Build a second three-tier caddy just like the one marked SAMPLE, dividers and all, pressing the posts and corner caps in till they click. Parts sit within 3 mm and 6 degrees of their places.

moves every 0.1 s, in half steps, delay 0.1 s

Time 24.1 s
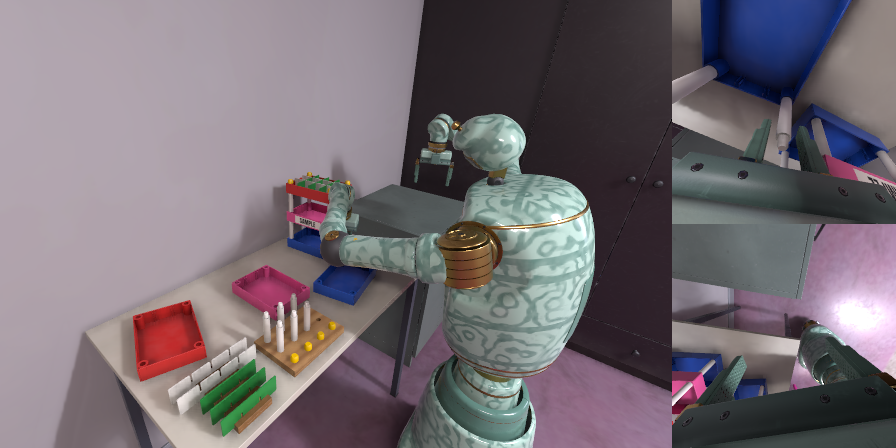C525 R597598562500600499596499473110e665568561 L513642521507596527404500527036e505602434

L499446491
L493458476497502500500
L484474453496510501500
L472488429496516501500
L463498411494522502500
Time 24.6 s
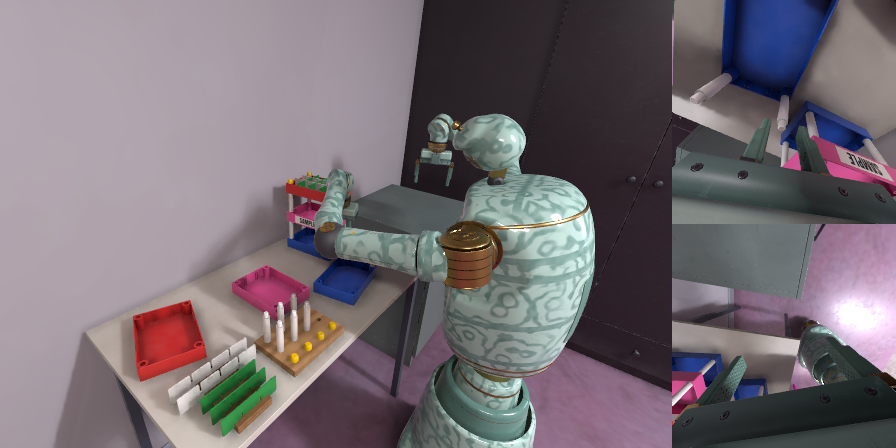C525 R597598562500600499596499473110e665568561 L510633513508596525405500532036e501596430

L460502403490526503500
L457506403488528504500
L456506401489528505500
L457504398489530505500
L456504397489530505500
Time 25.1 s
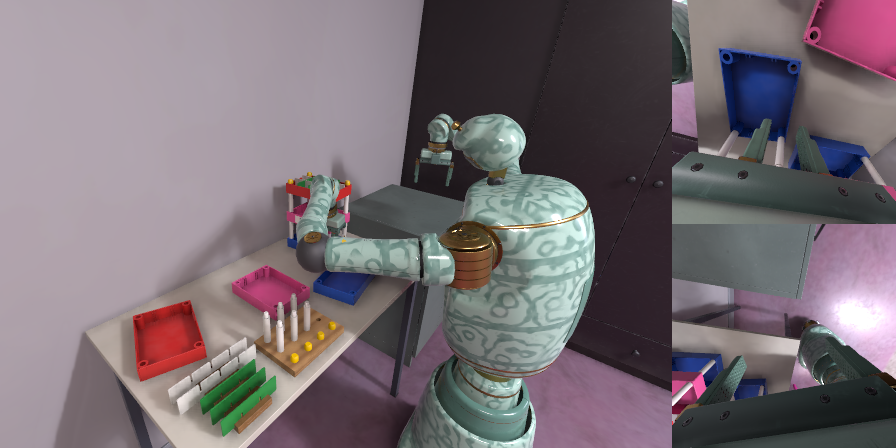C525 R597598562500600499596499473110e665568561 L499634487509598515416500553036e492593410

L456506397490530507500
L458506397490530507500
L458502400490530507500
L458502400490528507500
L458502397493528507500
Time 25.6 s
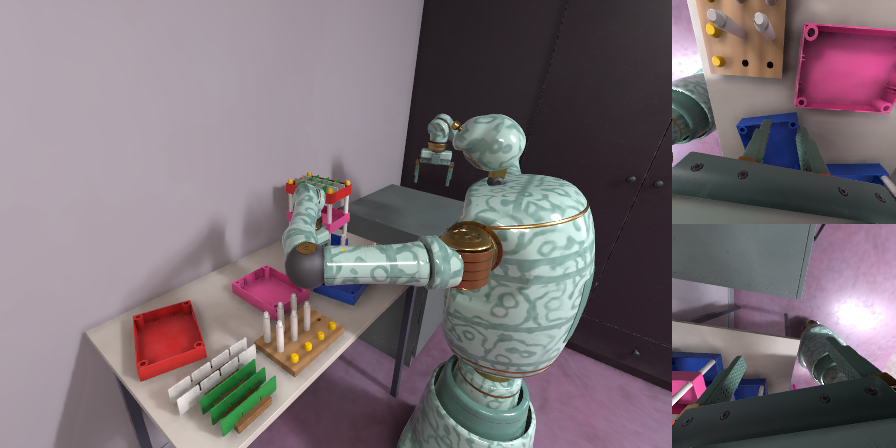C525 R597598562500600499596499473110e665568561 L487635460506600505434500575036e489588388

L460502399493526507500
L463500411493524507500
L470502428495518506500
L476508449497510502500
L483510466498504501500
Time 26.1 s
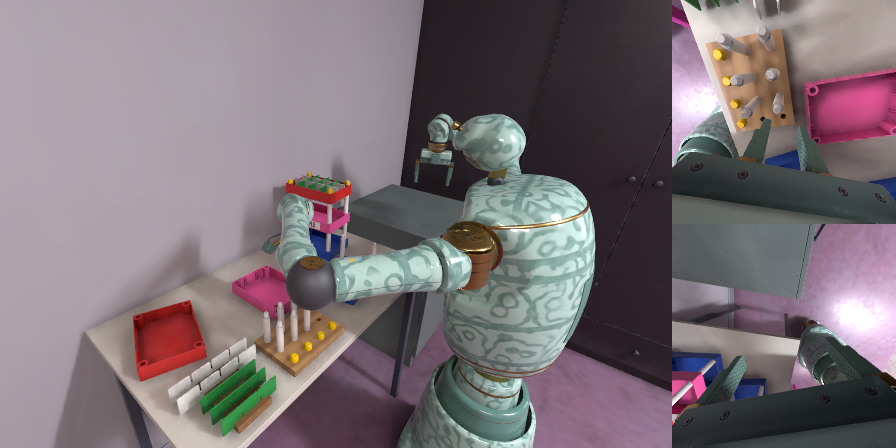C525 R597598562500600499596499473110e665568561 L478636436500600500450500587036e493585368

L491508484
hold
hold
hold
L503518498
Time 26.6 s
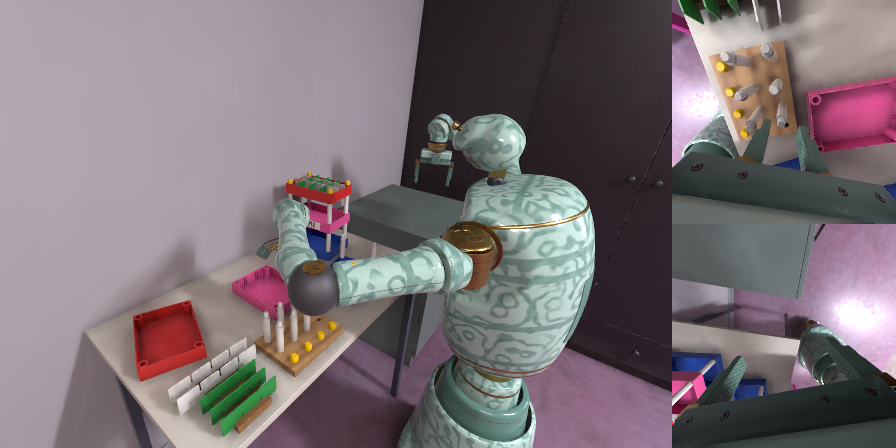C525 R597598562500600499596499473110e665568561 L476637433500600499451500587036e494585364

L505542494
L504562492
L504568495
L503558498
L502540499
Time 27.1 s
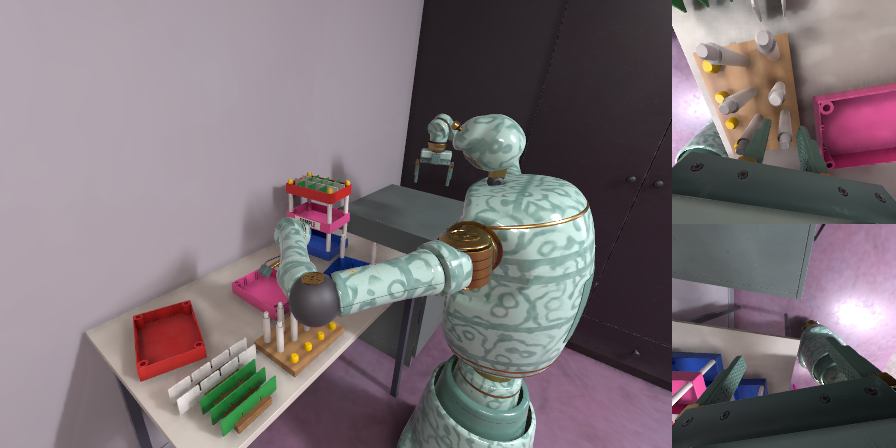C525 R597598562500600499596499473110e665568561 L477651432500600499451501587036e495590363

L502520499
hold
hold
L500498500501502502464
hold
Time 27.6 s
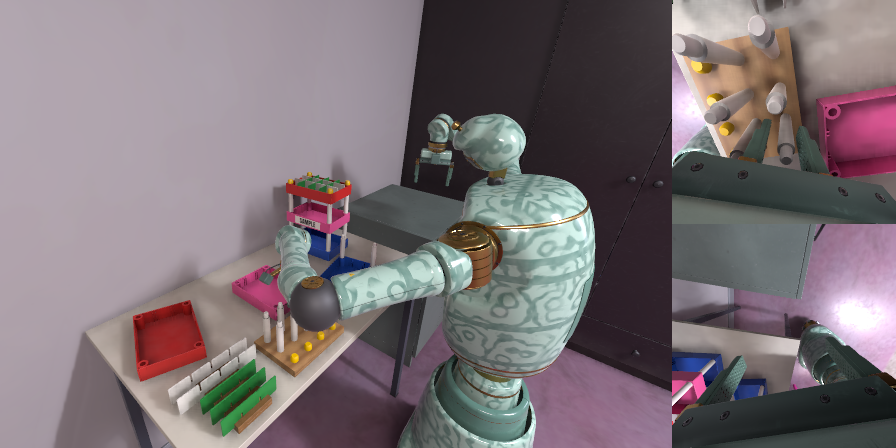C525 R597598562500600499596499473110e665568561 L477655432500600499451500587036e495592363

hold
hold
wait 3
L502482499
L506466501
L515464511500502500500
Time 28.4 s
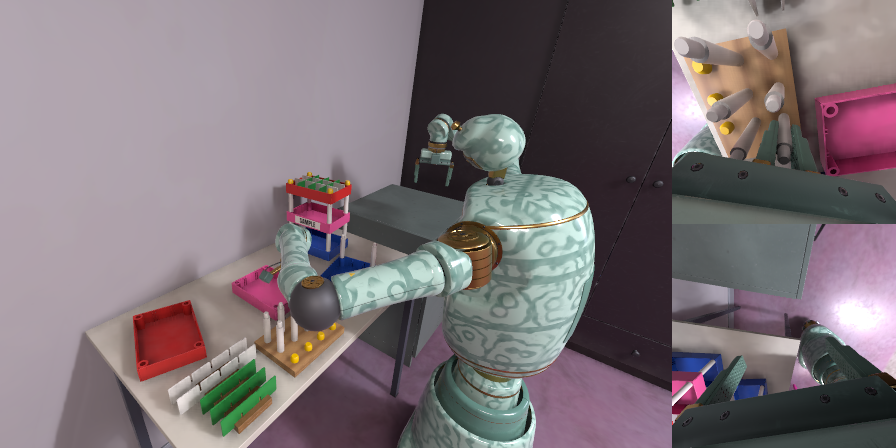C525 R597598562501600499596499473110e665568561 L477652432499600500452500588017e495592363

L531470522499506498500
L552476539499516498500
L570480553502526499500
L583480558502532499500
L590480561500534500500
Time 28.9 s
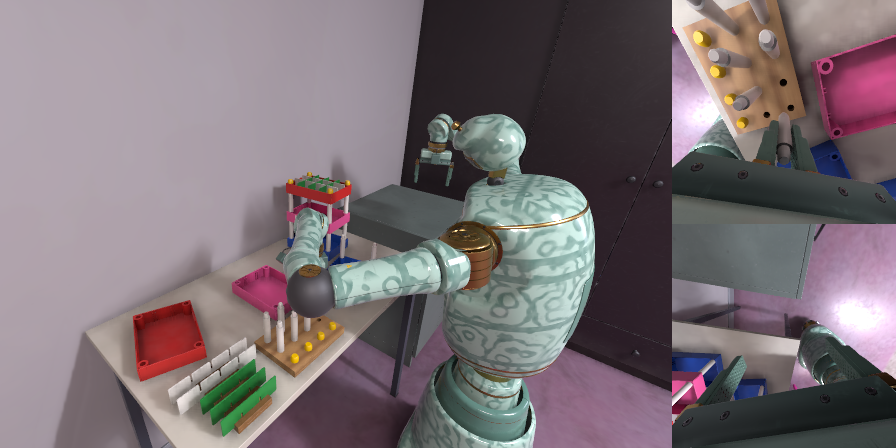C525 R597598562501600499596499473110e665568561 L490645442500600500465500594017e493590369

L590480561499534498500
L587482560500534497500
L582488557502532499500
L574496553502528499500
L556508537500518497500
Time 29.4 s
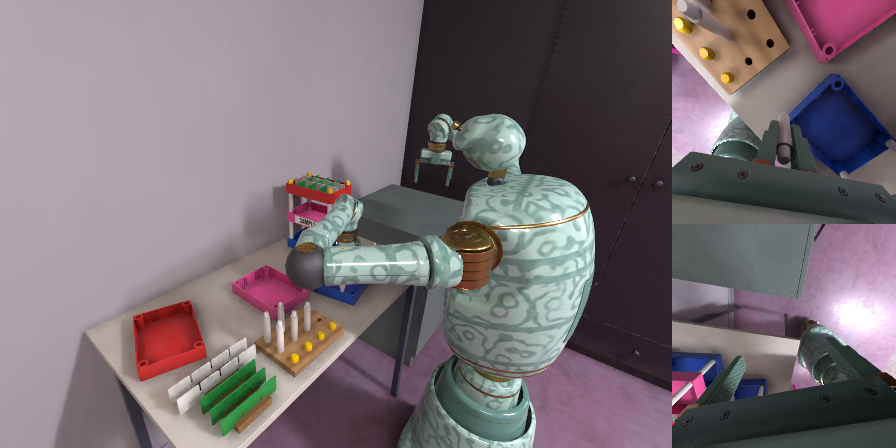C525 R597598562501600499596499473110e665568561 L513641458500600500496500600017e490589388

L534518520
L516514508502502499500
hold
hold
hold
L500502500
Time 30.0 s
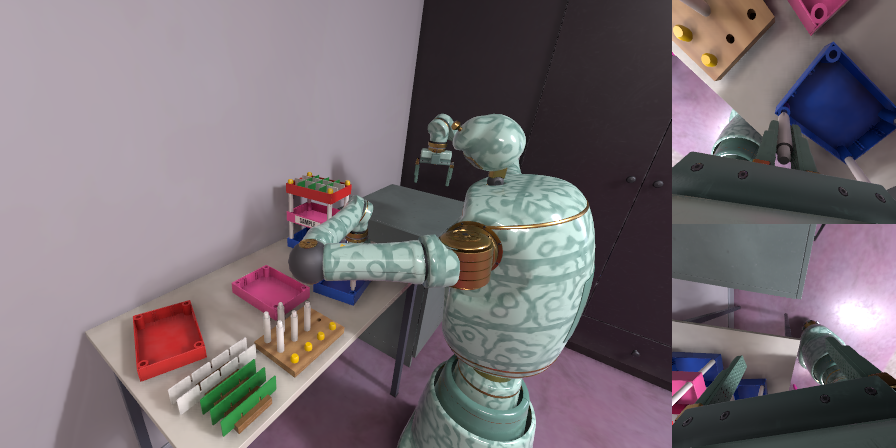C525 R597598562500600499596499473110e665568561 L519644462501600500502500600017e490591396

L502506499500500503500
L502510499
L502510499
L502510499
L500510500
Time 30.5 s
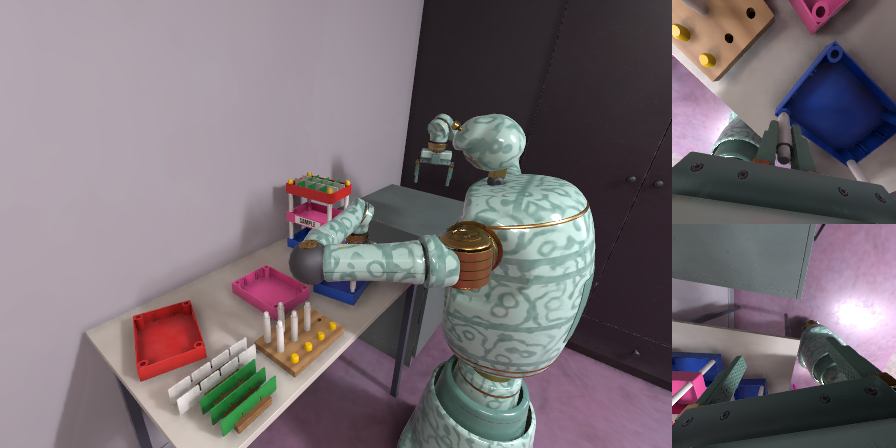C525 R597598562500600499596499473110e665568561 L520646462500600500501500600017e490592397

L500510500501500502500
L502512499
L502512499
L500510500
L500510500
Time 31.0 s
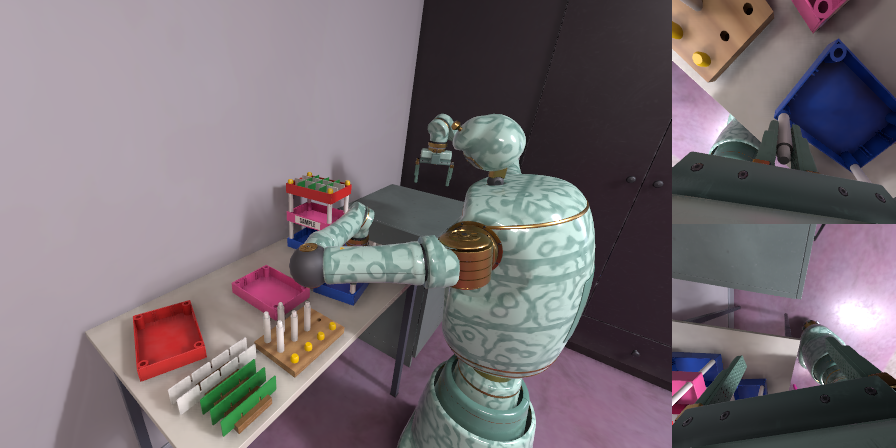C525 R597598562500600499596499473110e665568561 L520650462499600500502500600017e490595397

L499510498
L499510498
hold
hold
L500500500
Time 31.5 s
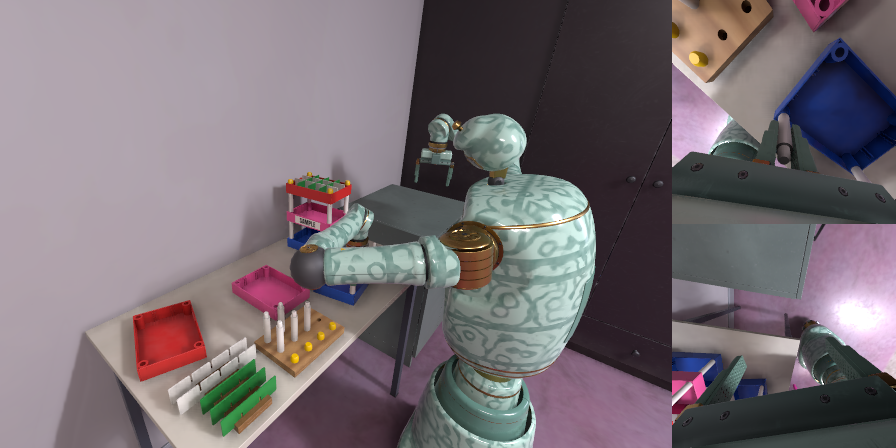C525 R598598562500600499596499473110e665568561 L520650462499600500502500600017e490595397

hold
hold
hold
L500500500500500500519
hold
hold
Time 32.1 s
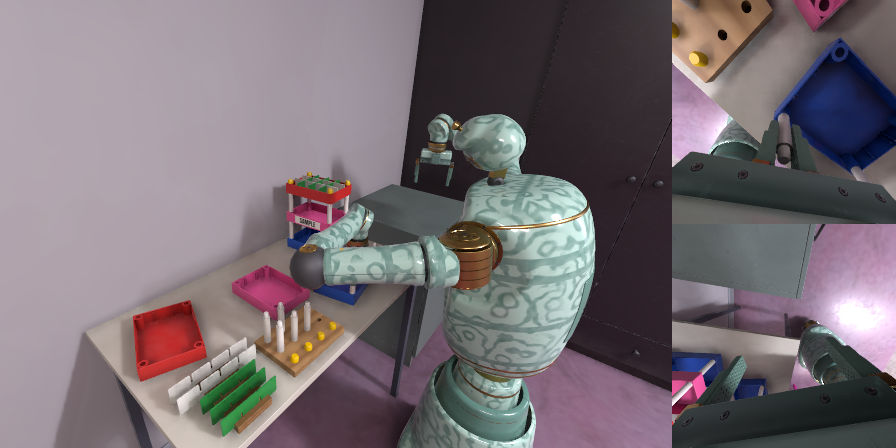C525 R597598562500600499596499473110e665568561 L519650462499600500502500600036e490595397

hold
hold
L502490499
L502476499
L503456500
L504436499
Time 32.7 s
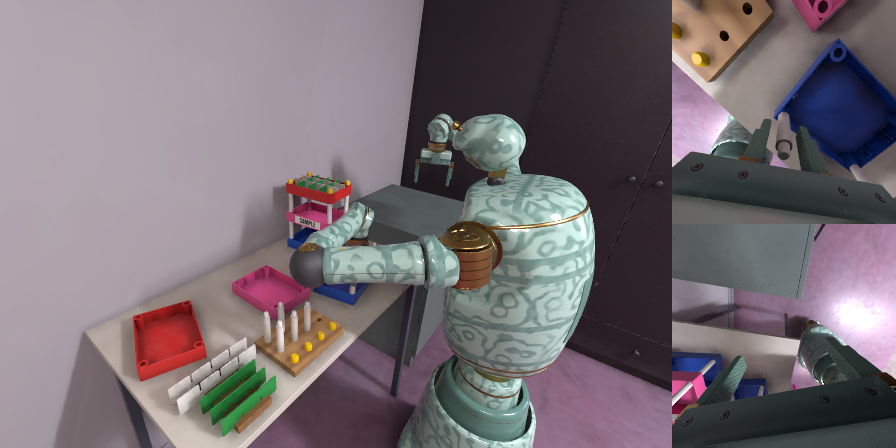C525 R597598562500600499596499473110e665568561 L520648462499600500502500600036e490594397

L498436494
L488450487
L470468468
L449482446
L434492429
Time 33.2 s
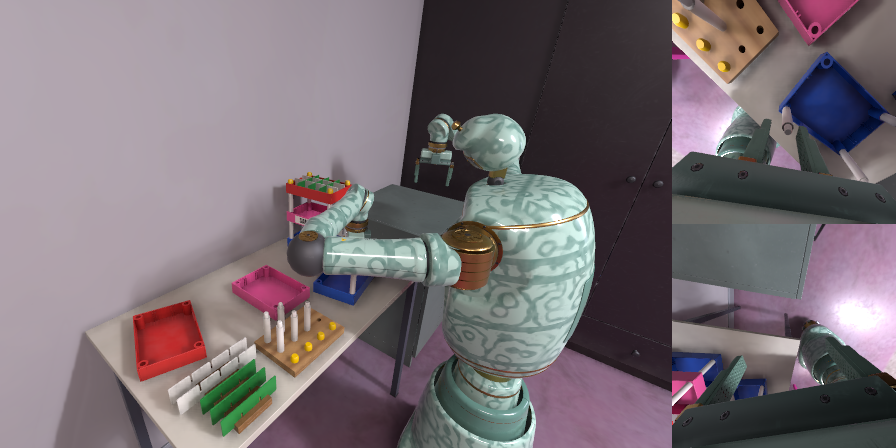C525 R597598562500600499596499473110e665568561 L517634459499600500502500600036e489585393

L430500420
L429504418
L429504418
L433508423
L439510428
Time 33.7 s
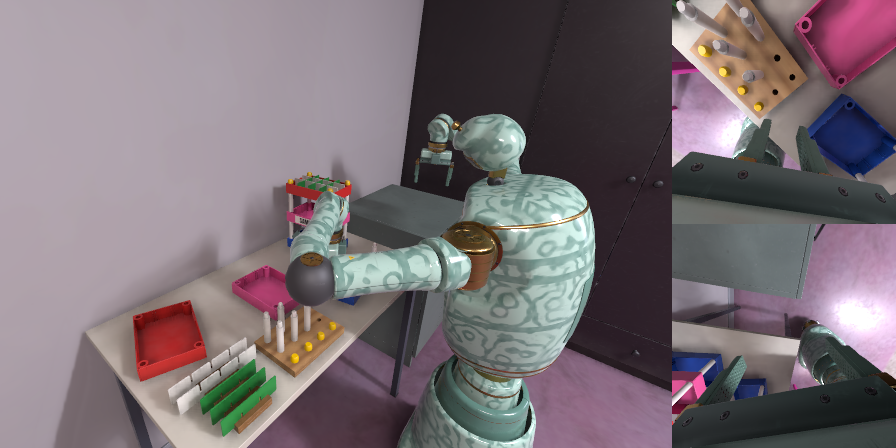C525 R597598562500600499596499473110e665568561 L498634438500600501502499600036e493584367

L452514443
L466518463
L482514481499500498500
hold
L499500498
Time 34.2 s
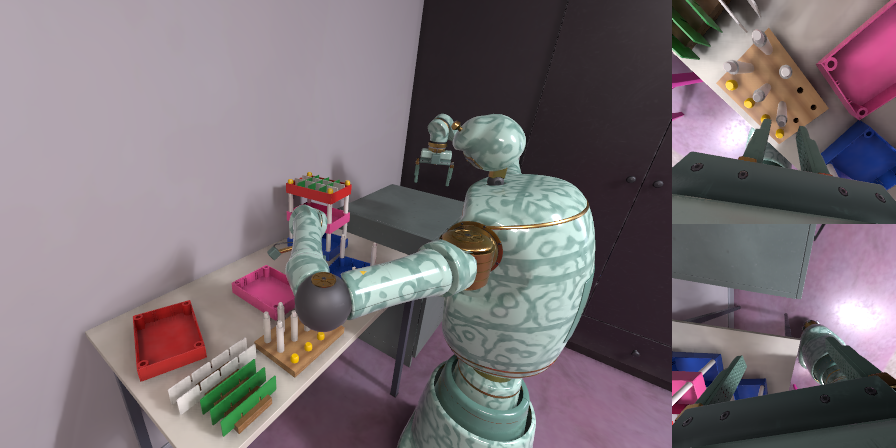C525 R597598562500600499596499473110e665568561 L487638425500600501502499600036e498584355

hold
hold
L502512499500500503500
L503534498
L502552496
L502562496
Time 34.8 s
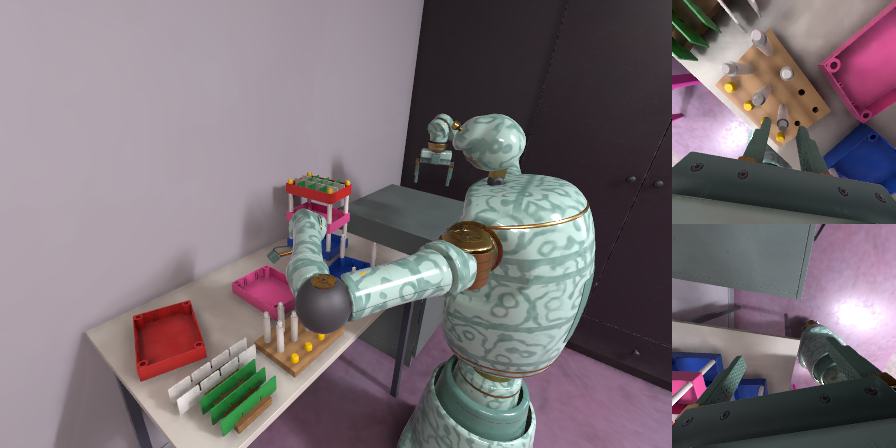C525 R597598562500600499596499473110e665568561 L486642425499600500502500600036e498586354

L503556498
L502542499
L502524499
hold
hold
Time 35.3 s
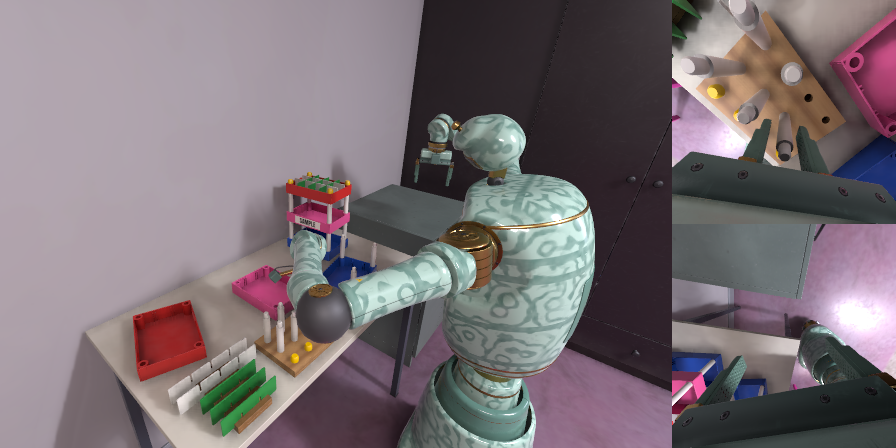C525 R597598562500600499596499473110e665568561 L487655424500600500502500600036e499590354

L500498500501500502464
hold
L500498500500500500500
hold
hold
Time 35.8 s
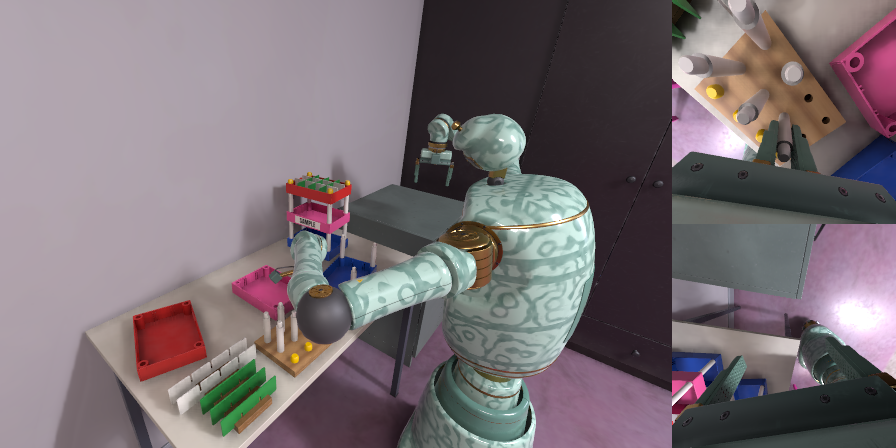C525 R597598562500600499596499473110e665568561 L487655424499600500502500600017e499590354

hold
L500484500
L500468503
L502464516
L504468534
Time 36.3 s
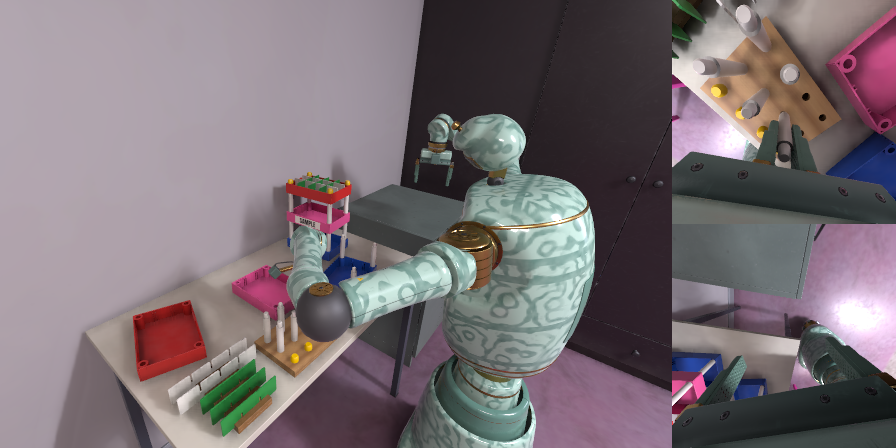C525 R597598562500600499596499473110e665568561 L487650425499600500502500600017e499589354

L504476561
L507482586e468494582
L512484600
L513482604
L511484605
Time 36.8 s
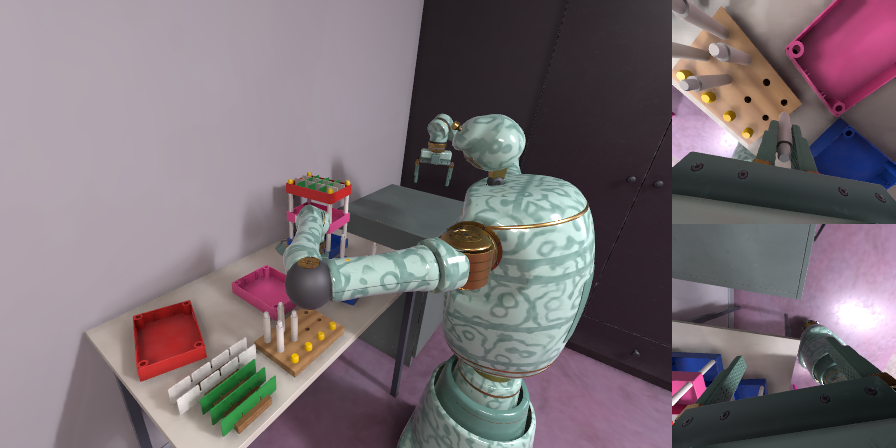C525 R597598562501600499596499473110e665568561 L489645446499600500502500600017e492588372

L511488605
L512494600
L511502588
L508510566502500499500
L503516539
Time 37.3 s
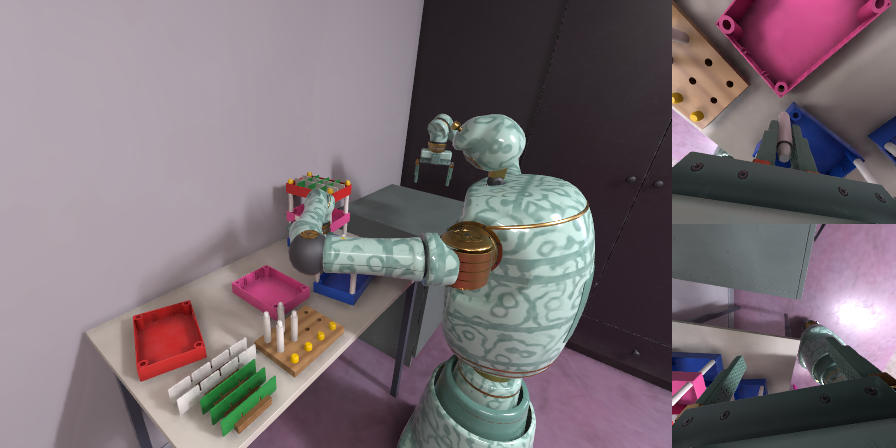C525 R597598562500600499596499473110e665568561 L491643472500600500502500600017e490587399

L500512517
L501502504501500502500
L500498500
hold
hold
L502502499
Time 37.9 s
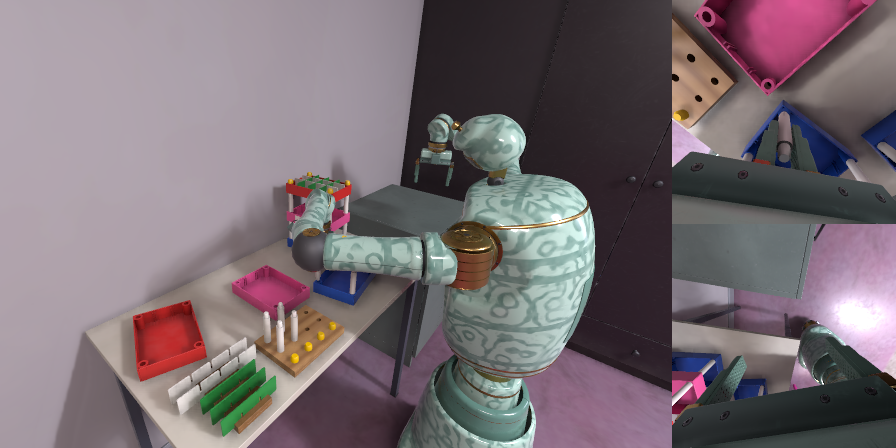C525 R597598562500600499596499473110e665568561 L491645476500600500502500600017e491589404

L504502499
L503506500
L501510502
L500512500
L502510499
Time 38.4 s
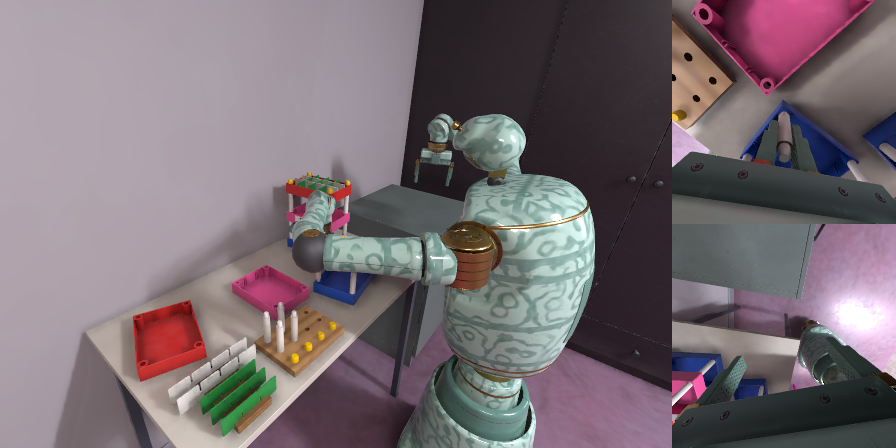C525 R597598562500600499596499473110e665568561 L492647476500600500502500600017e491590405

L502510499
L500510500
L500510500
L500510500
L500510500
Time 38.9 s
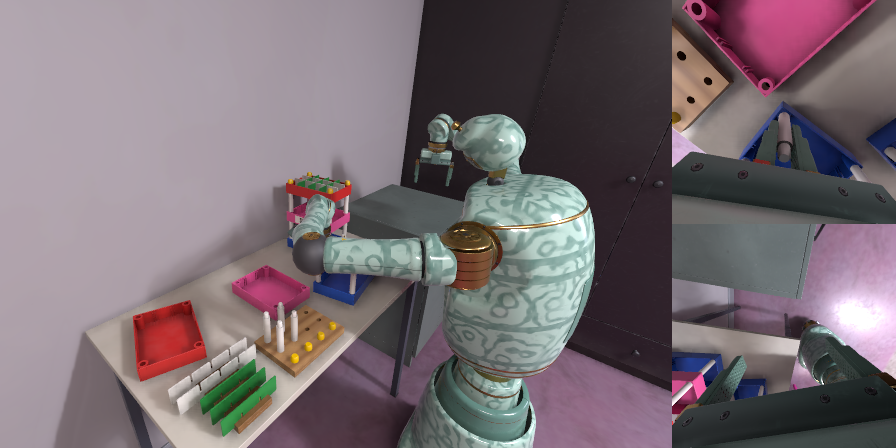C525 R597598562500600499596499473110e665568561 L492650476500600500502500600017e491592405

L500510500
L499510498500500500500
hold
hold
L500500500
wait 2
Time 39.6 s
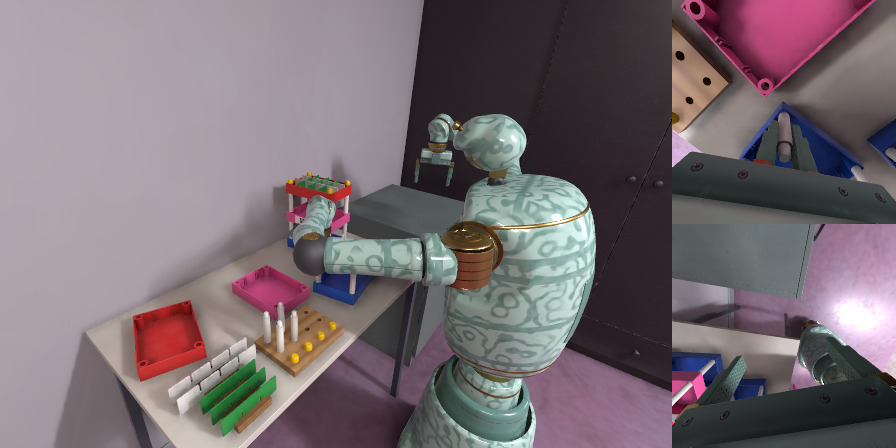C525 R598598562500600499596499473110e665568561 L492650476499600500502500600017e491592405

hold
L500500500500500500519
hold
hold
L500490497
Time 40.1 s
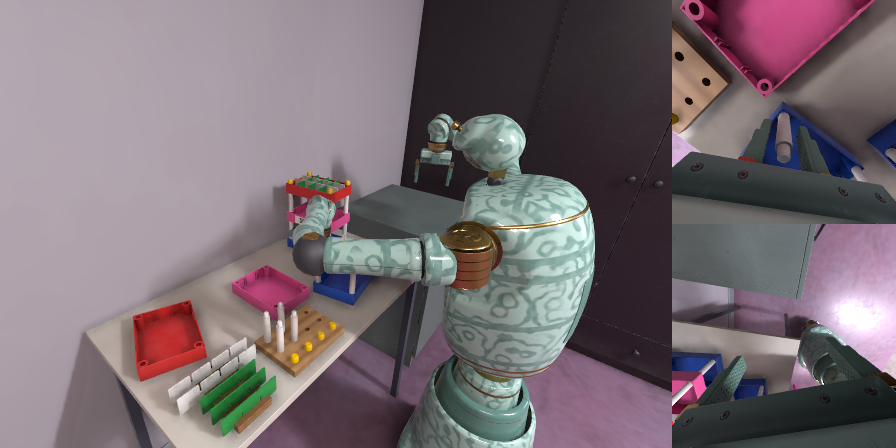C525 R597598562500600499596499473110e665568561 L492650476499600500502500600036e491592405

L500476497
L500456500
L502438499
L499438498
L490450497
